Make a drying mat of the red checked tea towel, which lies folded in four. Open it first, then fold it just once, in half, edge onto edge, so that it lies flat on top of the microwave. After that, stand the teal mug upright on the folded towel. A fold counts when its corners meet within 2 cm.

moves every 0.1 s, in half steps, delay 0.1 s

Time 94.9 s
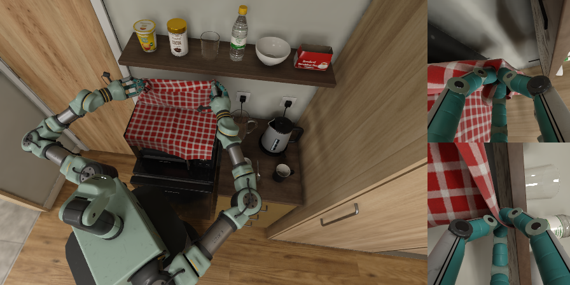C559 R508672426479489597558419503000t500498645i508504649m495505648e535688300 L422683438576520562507403523001t500506647i506493648m491495647e323698366

R493540450491498497500 L492536455490516526500
R493536448489500498500 L494534452491516528500e490478488
R493536448489500498500 L494532452491516528500e492478491
R491538449489500498500 L494532452491518528500e495480495
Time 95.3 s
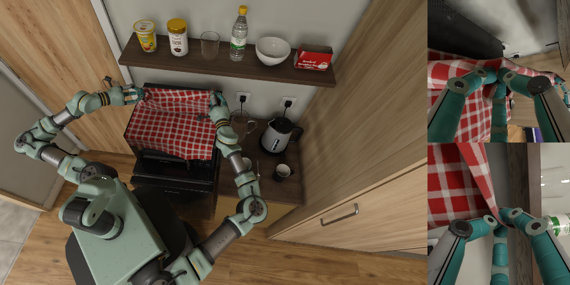C559 R507678419479494598557418507000t500498645i508504649m495505648e539691295 L421689432577533555522406526001t500506647i506492648m491495647e321695363

R491538449491500497500 L492534453491518528500
R493538448492500499500e523510468 L492534455490518526500
R493536448492500499500 L492532457492520526500
R493536448492498499500 L495530458492522524500
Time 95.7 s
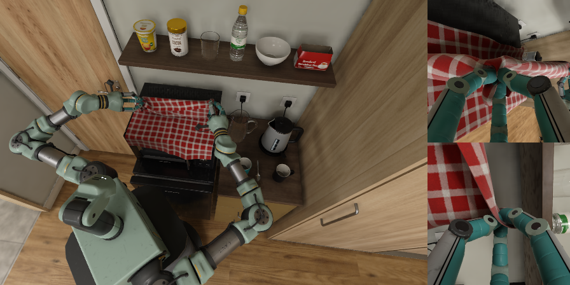C559 R506686411479499598557418511000t500498645i508504649m495505648e544694289 L420696424575548545540412528001t500506647i506492648m491495647e320691361

R493536448493498497500 L495528460494522523500
R493538448493500497500 L495528460494524523500
R491538449494500499500 L493526461496524523500
R493538450494500499500 L493528461494524523500
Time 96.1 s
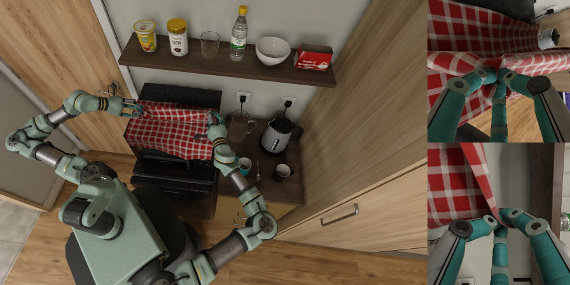C559 R505693402479504598555418515000t500498645i508504649m495505648e547696282 L419702417573560533555420524001t500506647i506492648m490495647e319688361

R493538450494500499500t500529477 L493528461494524523500
R493536450494500499500 L495528462494524523500
R492530457 L496522468495520519500
R494522467496498499500 L498516476497514515500
